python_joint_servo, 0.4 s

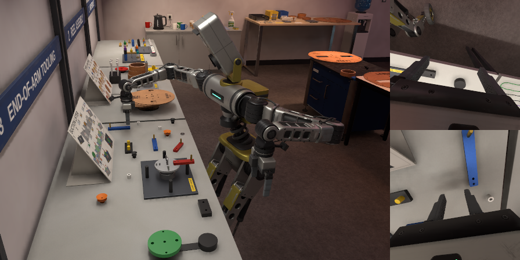R joints 69 81 -77 90 -93 81 25, 399 -487 74, 0 1 -100, -28 -96 -1, 42. L joints 93 121 -81 128 -84 100 -8, 198 470 187, 0 0 -100, 27 96 0, 110. Torso joints 392. Base. Camera 876 1262 877, -42 -80 -43, -89 45 2
right.servo_j([1.199, 1.409, -1.348, 1.569, -1.624, 1.421, 0.440])
right.gripper.move(0.042)
left.servo_j([1.623, 2.105, -1.407, 2.232, -1.461, 1.752, -0.141])
left.gripper.move(0.110)
torso.move(0.392)
base.move(0.000, 0.000, 0.000)

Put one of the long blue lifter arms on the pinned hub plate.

right.servo_j([1.281, 1.373, -1.469, 1.333, -1.581, 1.375, 0.241])
left.servo_j([1.624, 2.104, -1.403, 2.231, -1.459, 1.756, -0.140])
torso.move(0.391)
